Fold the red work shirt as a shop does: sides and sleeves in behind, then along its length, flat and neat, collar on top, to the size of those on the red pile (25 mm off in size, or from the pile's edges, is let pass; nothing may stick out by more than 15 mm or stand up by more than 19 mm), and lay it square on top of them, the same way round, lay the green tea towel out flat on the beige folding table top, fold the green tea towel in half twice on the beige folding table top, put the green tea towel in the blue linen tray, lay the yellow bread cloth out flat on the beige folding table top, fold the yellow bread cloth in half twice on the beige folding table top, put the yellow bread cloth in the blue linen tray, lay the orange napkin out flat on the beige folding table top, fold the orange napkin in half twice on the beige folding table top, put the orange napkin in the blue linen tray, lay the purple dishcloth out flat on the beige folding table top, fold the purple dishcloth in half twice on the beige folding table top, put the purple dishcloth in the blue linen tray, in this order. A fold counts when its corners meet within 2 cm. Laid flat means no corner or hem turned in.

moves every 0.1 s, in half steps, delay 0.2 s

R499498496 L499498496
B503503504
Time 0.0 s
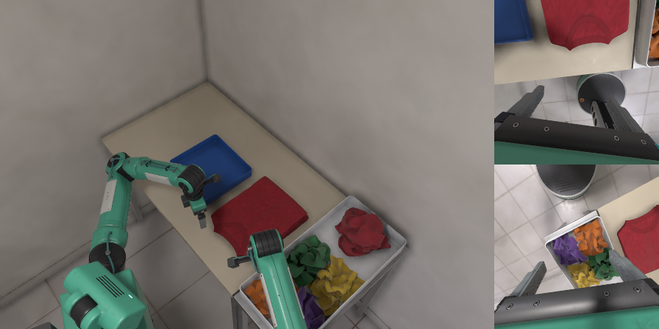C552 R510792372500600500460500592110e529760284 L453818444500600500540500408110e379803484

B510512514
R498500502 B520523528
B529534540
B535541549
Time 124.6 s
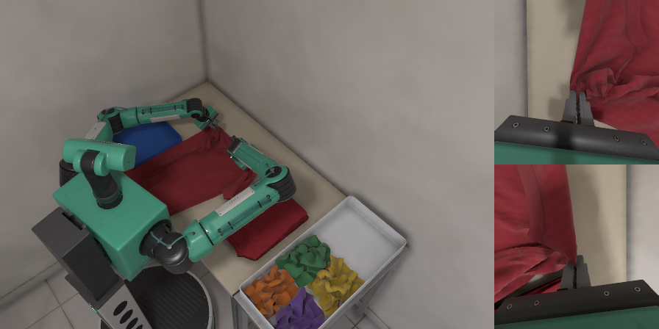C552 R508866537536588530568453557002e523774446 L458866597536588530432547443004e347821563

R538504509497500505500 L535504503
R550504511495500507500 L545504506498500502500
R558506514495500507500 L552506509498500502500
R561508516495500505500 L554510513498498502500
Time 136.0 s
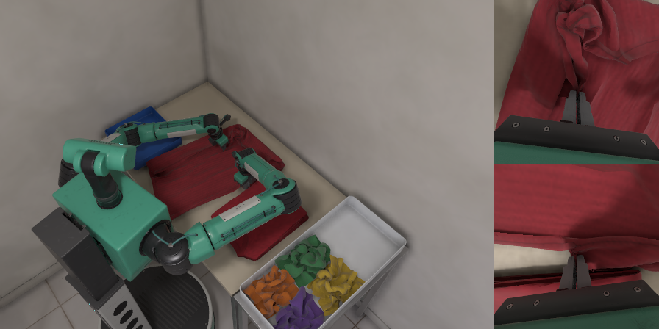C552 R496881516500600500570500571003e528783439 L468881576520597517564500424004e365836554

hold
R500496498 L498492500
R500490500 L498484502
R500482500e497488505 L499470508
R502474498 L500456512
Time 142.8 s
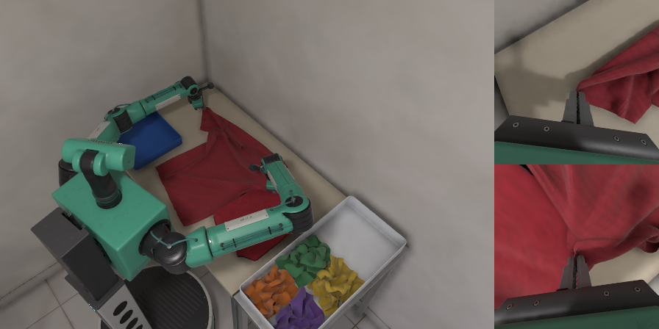C552 R528872506510599507517491598003e537778418 L441872636522593528515525404002e356820562

hold
R500500498
hold
hold
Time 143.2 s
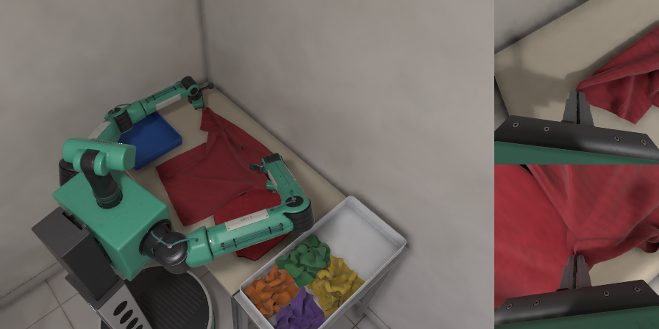C552 R528872506510599507517492598003e537778418 L441872637522593528515525404002e356820562

R500498498
hold
hold
hold
R500498498
hold
hold
hold
R500498498500500500527
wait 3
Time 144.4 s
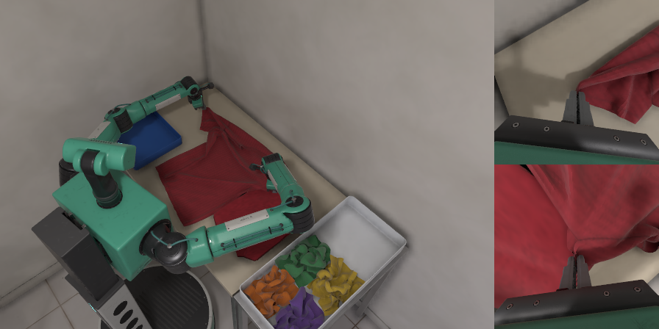C552 R528872506510599507517492598010e537777418 L441872636522593528515525404002e356820562

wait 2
R496494499
R494486499
R490466503
R487450510
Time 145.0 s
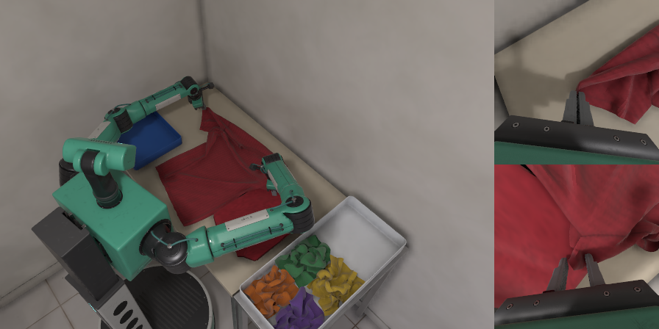C552 R528871506510599507517492598030e537777418 L441872636522593528515525404002e356820562

R477448527504504499500
R468460547508510499500
R458480564512516498500
R454494575514518498500e475502566
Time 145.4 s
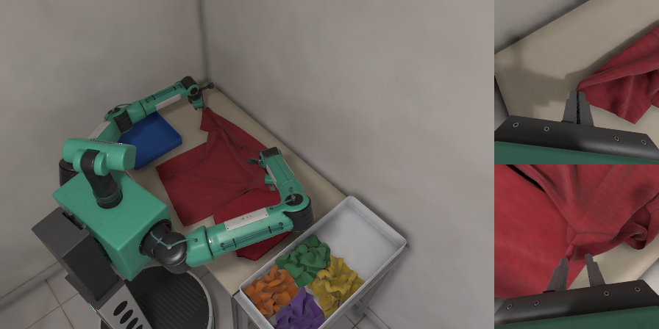C552 R525863509510599508518491598030e536774419 L441872636522593528515525404002e356820562

R451506581516520498500
R449510588516520498500
R447512588516520500500
R446514590516520500500
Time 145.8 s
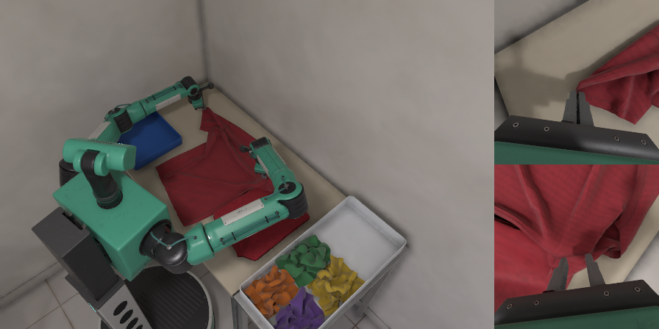C552 R516861524513598515530481594030e531773431 L441872637522593528515525404002e356820562

R447514586516520498500e452518579
R447514586518520498504
R452512577516520498500
R460510564512516498497
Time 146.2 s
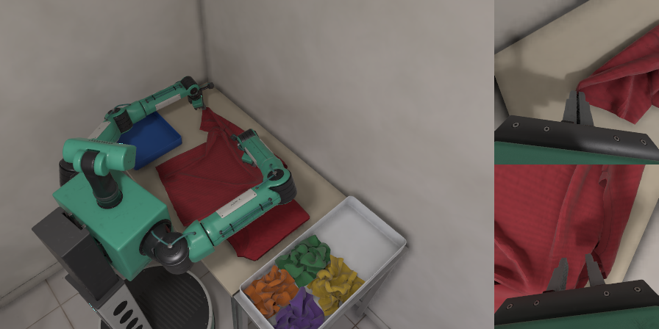C552 R504865545517595524544470585031e520778451 L441872637522593528515525404002e355820562

R474504546510510499500
R483502526508506499500
R493500511
hold
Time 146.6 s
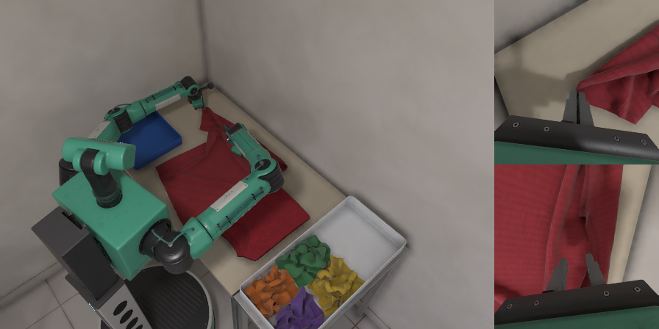C552 R497867558521593530552464577031e513781459 L441872637522593528515525404002e355820562

hold
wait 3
R503498495
hold
hold
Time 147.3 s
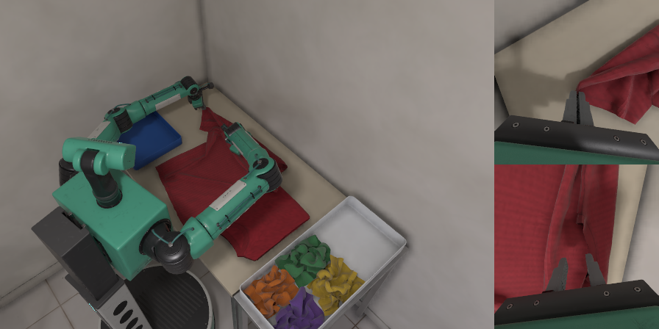C552 R496867559521593531553463576031e513781460 L441872637522593528515525404002e355820562

hold
R496498503500502502500
R493500509501504506500
R489502520503506510500
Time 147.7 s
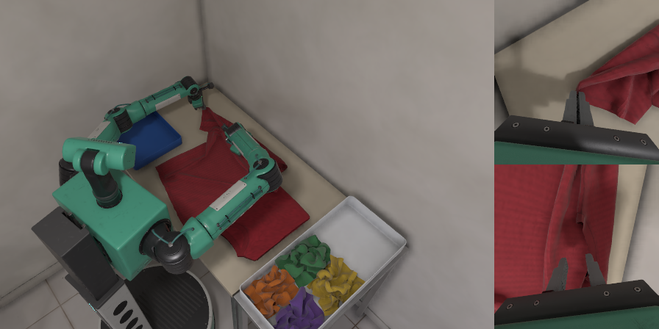C552 R496867559521593531553463576031e513781460 L441872637522593528515525404002e355820562

R484504528504508514500
R477506539505510520500
R470508548507512523500
R471510550507512525500
